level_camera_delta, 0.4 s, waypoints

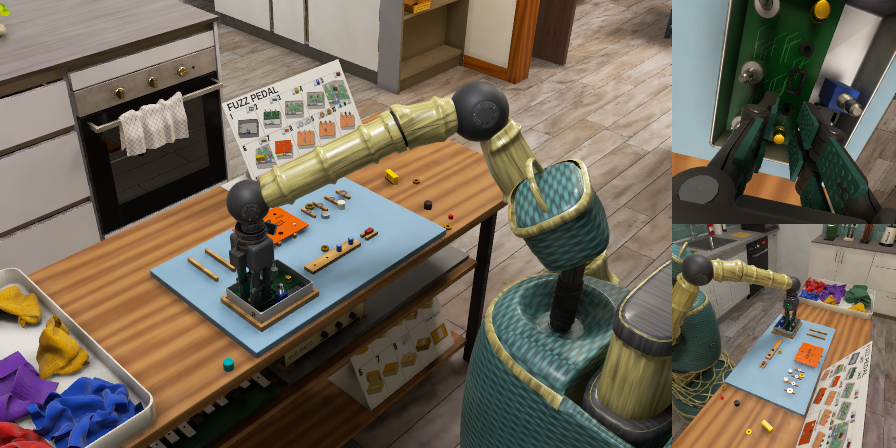R -172 1021 1231, 0 100 0, 71 0 -71, 21. Base. Camera 1080, 0 57 83, 100 0 0

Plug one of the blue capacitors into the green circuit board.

R512437516500492500511 B500500500
